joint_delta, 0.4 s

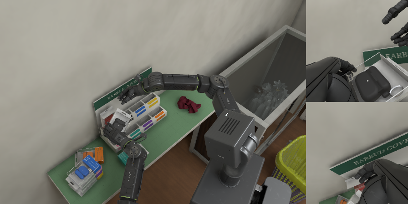R joints 78 60 -70 100 72 -54 115, 626 -218 1194, 35 81 -48, 67 -57 -47, 56, tips 12 5 104, 18 73 105, 3 73 105, -11 74 102, -22 74 92. L joints 48 8 -67 92 -20 -56 102, 601 -123 1086, 55 -55 -63, -82 -21 -53, 81, tips 13 10 103, 18 -89 104, 3 -86 105, -10 -85 102, -23 -89 85. Torso joints 832. Base. Camera 93 479 2207, 30 -57 -76, -87 -49 3

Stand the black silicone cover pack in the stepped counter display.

R498500500501497503502499t500500500i500499500m500500500r500500500l500502500 L479464538458315518639489t495484502i500511503m500512500r501508501l501501500 T502
